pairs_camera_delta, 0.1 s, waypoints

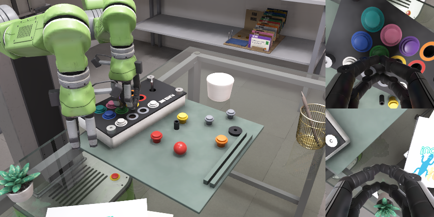R -174 72 695, -1 84 55, 24 53 -81, 0, tips 18 -5 147, 18 6 147, -18 6 146, -18 -5 146. L -100 -14 886, 2 83 55, 27 -53 80, 0, tips 19 5 146, 18 -6 146, -18 -5 147, -18 6 147. Base. Camera 551, -2 -84 -55

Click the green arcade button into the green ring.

R: position x=-1 y=-1 z=+0 rotation rx=-0.1 ry=+0.7 rz=+0.5 thumb thumb_x=+0 thumb_y=+10 thumb_z=-5 index index_x=+0 index_y=-15 index_z=-7 middle middle_x=+0 middle_y=-12 middle_z=-6 ring ring_x=+0 ring_y=+14 ring_z=-6 | L: position x=+19 y=-8 z=-5 rotation rx=-0.1 ry=+0.4 rz=-0.2 thumb thumb_x=+0 thumb_y=+0 thumb_z=-1 index index_x=+0 index_y=+3 index_z=-1 middle middle_x=+0 middle_y=+2 middle_z=-2 ring ring_x=+0 ring_y=-3 ring_z=-2 | base forward=+0 left=-1 turn_left=+0.0
